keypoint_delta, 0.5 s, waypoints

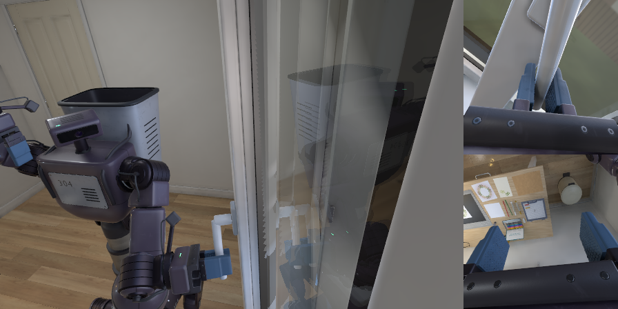R -561 264 554, 0 100 0, 97 0 -25, 94. L -47 443 368, 99 -1 12, 10 -40 -91, 17. Camera 1781, -4 47 88, 100 7 0

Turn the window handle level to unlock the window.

R499500498501501501501501501 L501453459498500520503506472
